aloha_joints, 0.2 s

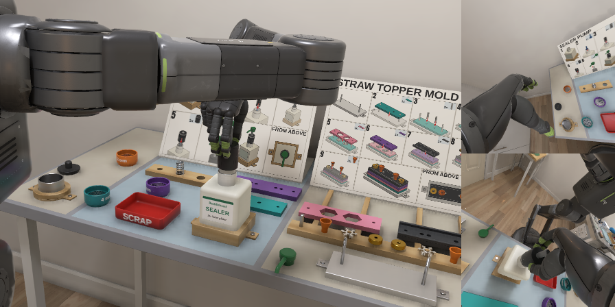R joints 85 67 -85 86 115 -115 -130, 357 -408 188, 0 1 -100, -91 42 0, 32, tips 16 23 124, 23 70 125, 6 70 125, -10 43 56, -22 42 51. L joints 102 -8 -50 69 46 -115 57, 498 -81 471, 0 0 -100, -100 0 0, 96, tips 15 12 123, 21 -106 124, 4 -106 125, -13 -107 122, -28 -104 102. Torso joints 323. Camera -523 -413 516, 93 0 -36, 2 -100 5
[1.779, -0.134, -0.874, 1.210, 0.804, -2.013, 0.995, 1.00, 0.015, 0.012, 0.123, 0.021, -0.106, 0.124, 0.004, -0.106, 0.125, -0.013, -0.107, 0.122, -0.028, -0.104, 0.102, 1.487, 1.164, -1.483, 1.496, 2.014, -2.004, -2.278, 0.34, 0.016, 0.023, 0.124, 0.023, 0.070, 0.125, 0.006, 0.070, 0.125, -0.010, 0.043, 0.056, -0.022, 0.042, 0.051, 0.323]

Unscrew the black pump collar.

[1.779, -0.134, -0.874, 1.210, 0.804, -2.013, 0.994, 1.00, 0.015, 0.012, 0.123, 0.021, -0.106, 0.124, 0.004, -0.106, 0.125, -0.013, -0.107, 0.122, -0.028, -0.104, 0.102, 1.488, 1.163, -1.484, 1.499, 2.013, -2.006, -2.270, 0.21, 0.017, 0.022, 0.124, 0.023, 0.072, 0.125, 0.005, 0.070, 0.125, -0.011, 0.042, 0.056, -0.021, 0.042, 0.051, 0.323]
